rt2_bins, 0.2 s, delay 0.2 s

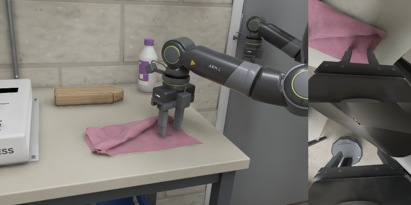R 325 -234 855, 0 0 -100, 0 -100 0, 110. L 407 399 839, 4 -2 -100, -37 -93 0, 45. Camera 129 1100 1207, 40 -84 -37, -89 -44 6

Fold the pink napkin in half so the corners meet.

0 128 128 128 128 128 128 0 128 128 127 128 128 128 151
